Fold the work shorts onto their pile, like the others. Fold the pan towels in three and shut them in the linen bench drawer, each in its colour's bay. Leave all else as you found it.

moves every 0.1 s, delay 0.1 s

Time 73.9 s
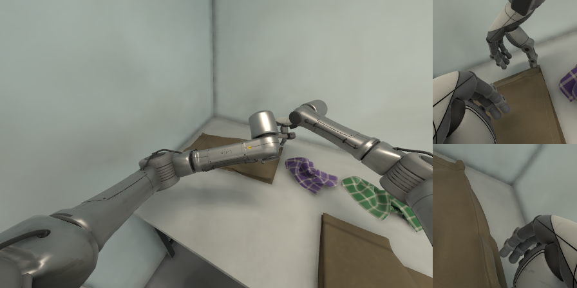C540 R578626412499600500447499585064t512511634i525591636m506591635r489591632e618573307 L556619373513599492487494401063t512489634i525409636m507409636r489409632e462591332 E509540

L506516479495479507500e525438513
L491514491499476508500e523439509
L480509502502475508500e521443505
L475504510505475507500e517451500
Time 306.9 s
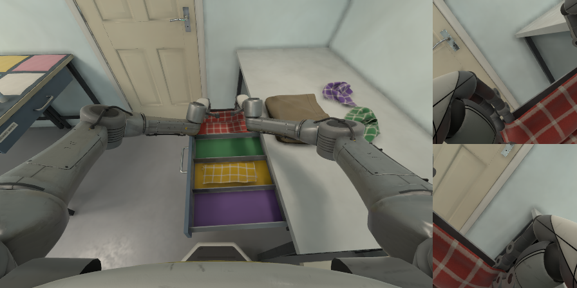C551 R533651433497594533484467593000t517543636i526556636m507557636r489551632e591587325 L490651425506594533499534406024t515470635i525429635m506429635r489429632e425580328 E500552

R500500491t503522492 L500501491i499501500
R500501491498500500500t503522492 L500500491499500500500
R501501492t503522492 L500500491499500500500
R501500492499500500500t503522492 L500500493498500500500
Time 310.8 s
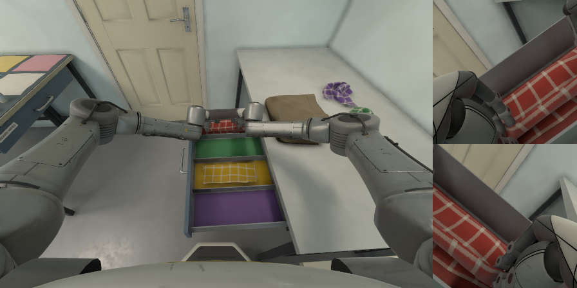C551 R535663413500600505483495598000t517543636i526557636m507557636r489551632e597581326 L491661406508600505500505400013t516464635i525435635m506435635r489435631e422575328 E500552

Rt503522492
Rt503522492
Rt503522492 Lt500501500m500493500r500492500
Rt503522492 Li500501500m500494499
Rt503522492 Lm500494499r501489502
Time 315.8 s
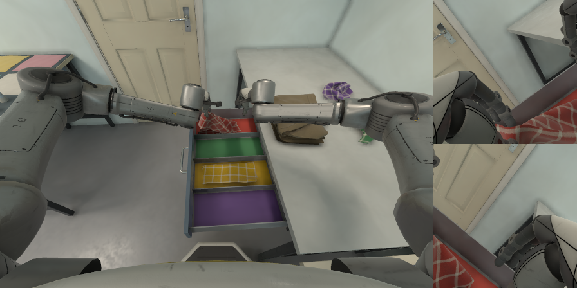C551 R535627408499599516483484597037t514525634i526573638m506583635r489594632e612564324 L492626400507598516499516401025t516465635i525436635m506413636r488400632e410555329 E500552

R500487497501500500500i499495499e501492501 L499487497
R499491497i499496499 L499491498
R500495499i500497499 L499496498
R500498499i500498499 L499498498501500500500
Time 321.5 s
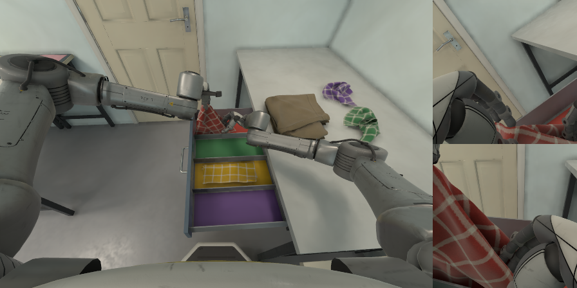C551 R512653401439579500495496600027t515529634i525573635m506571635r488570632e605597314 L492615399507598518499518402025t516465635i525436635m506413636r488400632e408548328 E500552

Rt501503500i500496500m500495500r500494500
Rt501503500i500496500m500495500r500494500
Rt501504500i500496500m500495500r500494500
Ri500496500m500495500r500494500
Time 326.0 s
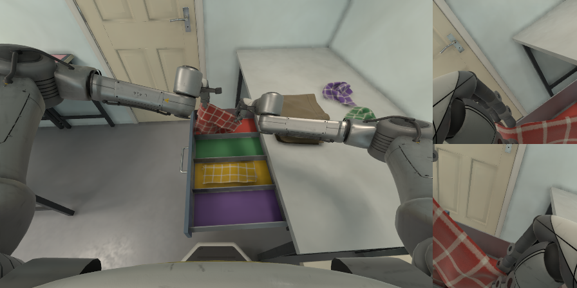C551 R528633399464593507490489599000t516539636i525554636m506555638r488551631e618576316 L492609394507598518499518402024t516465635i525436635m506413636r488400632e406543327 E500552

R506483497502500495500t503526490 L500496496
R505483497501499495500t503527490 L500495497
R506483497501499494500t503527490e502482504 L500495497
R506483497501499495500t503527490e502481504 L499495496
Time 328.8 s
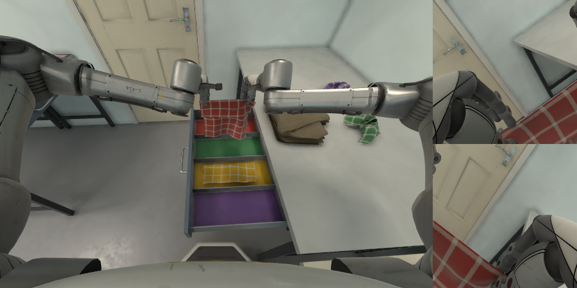C551 R536605395495598517483482597000t516539636i525554636m506555637r488551631e621552320 L492602389507598518499518402025t516465635i525436635m506413636r488400632e404539326 E500552

Rt503526490
Rt503526490
Rt503526490
Rt503526490
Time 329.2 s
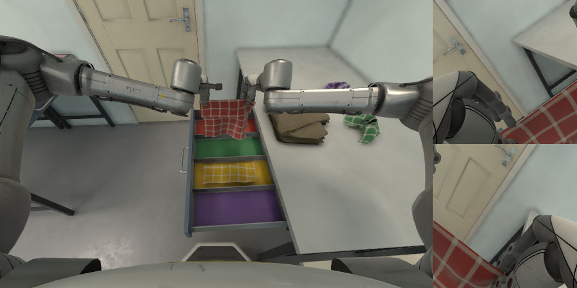C551 R536605395495598517483482597000t516539636i525554636m506555637r488551631e621552320 L492602389507598518499518402025t516465635i525436635m506413636r488400632e404539326 E500552

Rt503526490
Rt503526490
R499501498t503526490 L500501498
R499503498t503526490 L500503498
R499506499500500499500t503526490 L500506498e501502501
R499508499t503526490 L500509498
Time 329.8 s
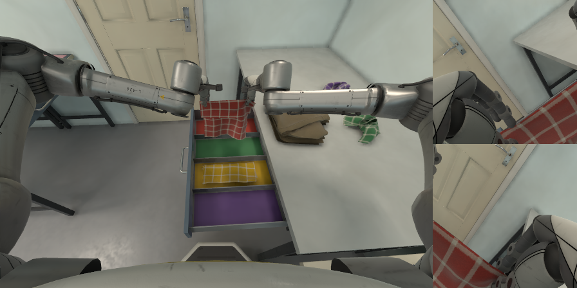C551 R536606395495598517484482597000t516539636i525554636m506555637r488551631e621553320 L492603389507598518499518402025t516465635i525436635m506413636r488400632e404540326 E500552

R499511500t503526490 L499512499
R499513501t503526490 L499513501
R499513502t503526490 L500513503500501500500
R500511504t503526490 L500511504
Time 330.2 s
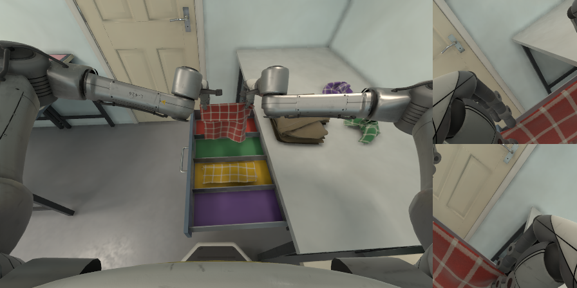C551 R536610396496599517483483597000t516539636i525554636m506555637r488551631e620555320 L492608390507598518499518402025t516465635i525436635m506413636r488400632e405542327 E500552

R500508507t503526490 L499507507500500500500
R500504510t503526490 L499504510
R500502512t503526490 L499503513
R499501514t503526490e491499506 L499502515e506501503
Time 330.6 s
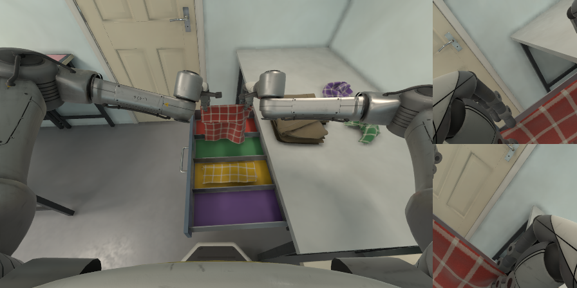C551 R536614399496599517483483597000t516539636i525554636m506555637r488551631e619558321 L492612393507598517499517401025t516465635i525436635m506413636r488400632e406545327 E500552

R499501515t503526490 L499502515
R499501515t503526490 L499501514
R500503514t503526490 L499503513
R500503513t503526490 L500503513501500500500
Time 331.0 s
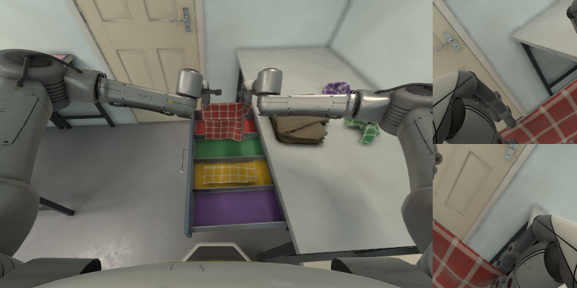C551 R535616406496599516483483597000t516539636i525554636m506555637r488551631e615558323 L492614400507598517499517401025t516465635i525436635m506413636r488400632e408546328 E500552

R499503513501500500500t503526490 L500504513
R499503513t503526490 L499503513
R499504512t503526490 L499504512501500500500
R499505511502500500500t503526490 L500505512
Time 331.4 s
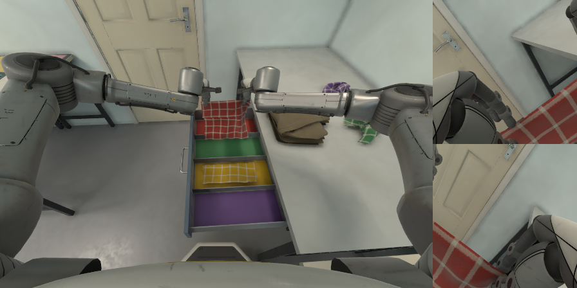C551 R535618413496598517483483597000t516539636i525554636m506555637r488551631e611560325 L491616406507598517499517402024t516465635i525436635m506413636r488400632e411549330 E500552

R499506512t503526490 L500505512e509505503
R499506512t503526490 L499505511502500500500e507505502
R499505511t503526490 L499506511e509507503
R499505511501500500500t503526490 L499506511
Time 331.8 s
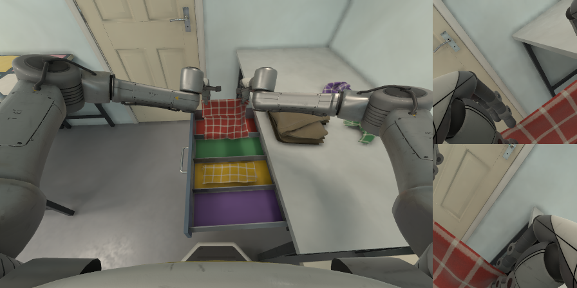C551 R534621418496598518483482597000t516539636i525554636m506555638r488551631e607562327 L491618412506598519498519402024t516465635i525436635m506413636r488400632e414550330 E500552

R499506511502500500500t503526490 L499506512
R499507511t503526490 L499508511502500500500
R500506511t503526490 L499507511
R499507511502500501500t503526490 L499507511
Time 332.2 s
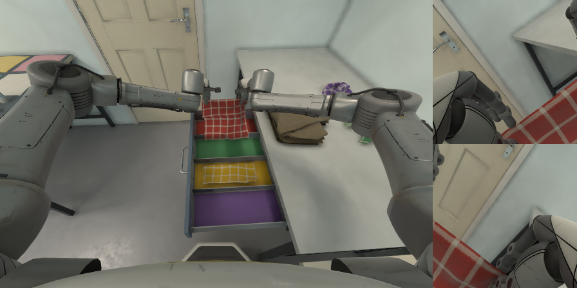C551 R534624423496598519483480597000t516539636i525554636m506555638r488551631e605565328 L491622417506598520498520402024t516465635i525436635m506413636r488400632e416553331 E500552

R499508511t503526490 L499507511
R500508510502500500500t503526490e487506506 L500508510502500500500
R500508510t503526490 L499508509
R500508510t503526490 L499508509
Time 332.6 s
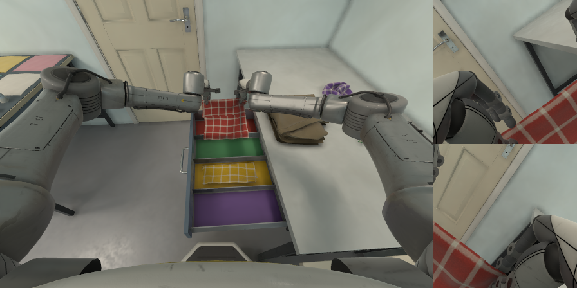C551 R534628428495598521483479596000t516539635i525554636m506555638r488551631e601567329 L491625422506598521498521402024t516465635i525436635m506413636r488400632e419557332 E500552

R499508510502500500500t503526490 L499508509502500499500
R499509509t503526490 L499509509e510509501
R500509508502500500500t503526490 L499509508502500500500
R500510507502500500500t503526490 L500509507
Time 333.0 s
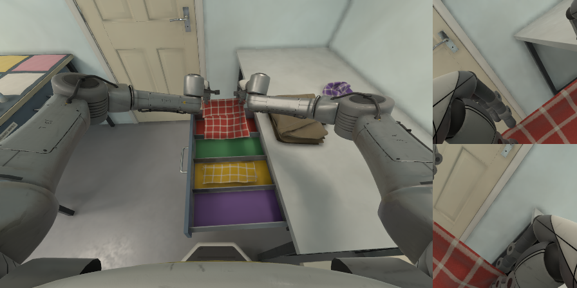C551 R534632433495597522483477596000t516539635i525554636m506555638r488551631e596570330 L490629427507597523498523403024t516465635i525436635m506413636r488400632e422560332 E500552

R501509507t503526490 L499509506502500500500
R499508505502500500500t503526490 L499508505
R500506503t503526490 L500507504
R500504502t503526490 L500505503501500500500
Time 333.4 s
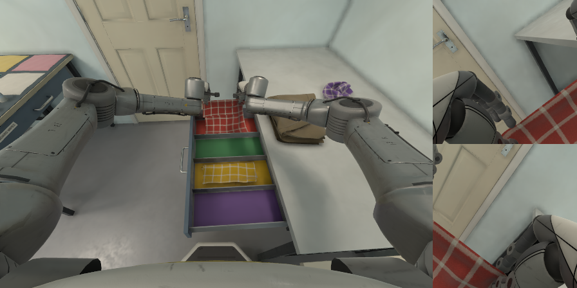C551 R534636437495597524483475595000t516539635i525554636m506555638r488551631e593573330 L490633430507597524498525403024t516465635i525436635m506413636r488400632e425564332 E500552

R500501501t503526490
Rt503526490 L500500499501500500500
Rt503526490
Rt503526490
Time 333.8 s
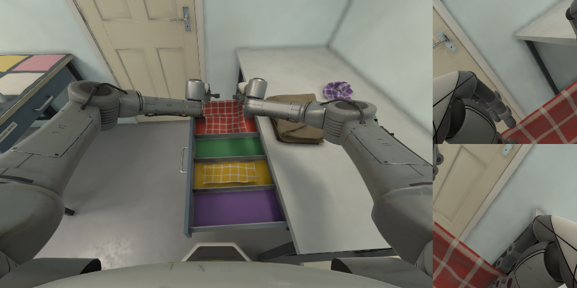C551 R534637437495597525483474595000t516539635i525554636m506555638r488551631e591575330 L490635431506597525498525403024t516465635i525436635m506413636r488400632e426565332 E500552

Rt503526490
Rt503526490
R500499499t503526490
Rt503526490
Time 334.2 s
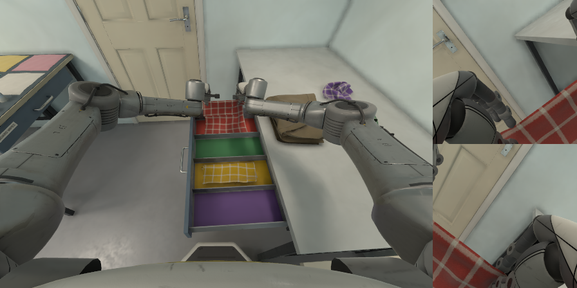C551 R534637438495597525483474595000t516539635i525554636m506555638r488551631e591575330 L490635431507596525498526403024t516465635i525436635m506413636r488400632e427565332 E500552

Rt503526490
Rt503526490
Rt503526490
R500498500t503526490 L499498500
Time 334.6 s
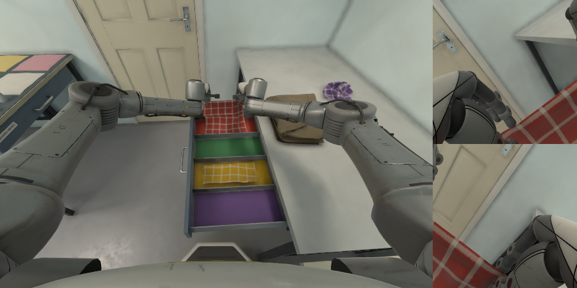C551 R534637438495597525483474595000t516539635i525554636m506555638r488551631e591575330 L490635431507596525498526403024t516465635i525436635m506413636r488400632e427565332 E500552

R499497502t503526490 L499498502
R499497504501501499500t503526490 L499499505500499500500
R499497505t503526490 L498499506
R499498504501501498500t503526490 L498499504501499500500
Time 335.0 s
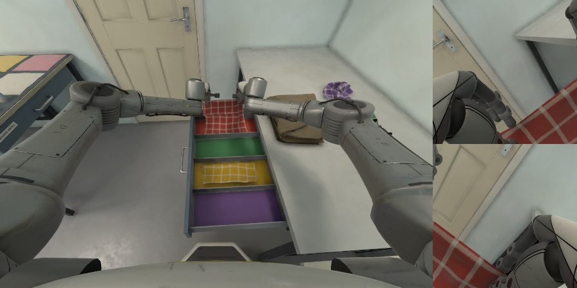C551 R534637439496597526484474595000t516539635i525554636m506555638r488551631e589575331 L490635433506597525499525403024t516465635i525436635m506413636r488400632e428566332 E500552

Rt503526490 L498499502
R500500498501500499500t503526490 L499501500502500500500
R501503497502500500500t503526490 L500503498
R501506497t503526490 L499506496502500500500
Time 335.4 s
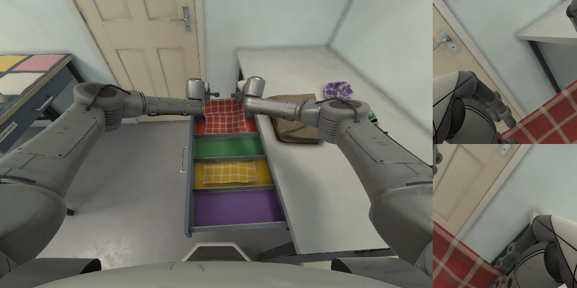C551 R534637440498596527484473595000t516539635i525554636m506555638r488551631e588575331 L490635434506596527499527404024t516465635i525436635m506413636r488400632e429567332 E500552

R500507496502500500500t503526490 L499507496
R499508495502500500500t503526490 L499509496502500500500
R499509495502500500500t503526490 L499509495
R500509496t503526490 L500509495502500500500
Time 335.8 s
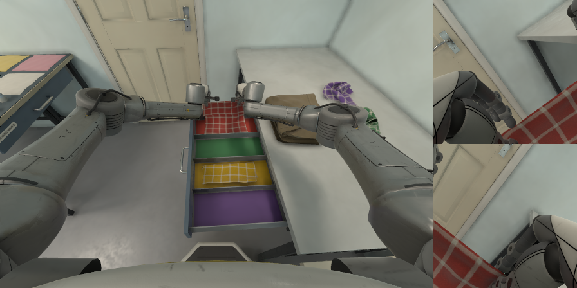C551 R534641439498596529484471594000t517539635i525554636m506555638r488551631e588580329 L490639433506595529499529404024t516465635i525436635m506413636r488400632e428571331 E500552

R500509495502500500500t503526490 L500508495e505507499
R500509495t503526490 L500509495501500500500
R500508496t503526490 L500507496502500500500
R501508496501500500500t503526490 L500508496
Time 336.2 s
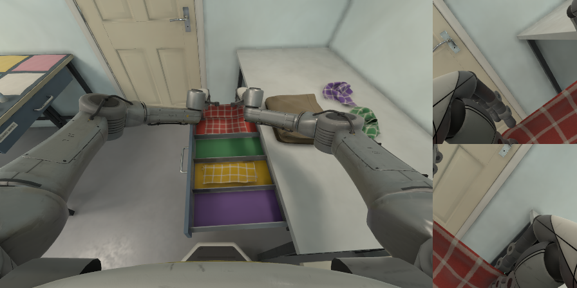C551 R534645438498595531484469594000t517539635i525554636m506555638r488551631e588583328 L490643432506595531499531405024t516465635i525436635m506413636r488400632e428573330 E500552

R501507496502500501500t503526490 L500508497501500500500
R500506496502500501500t503526490 L500508496501500500500
R500507495502500500500t503526490e496506499 L500507496502500500500
R500505495t503526490e497504499 L499506496
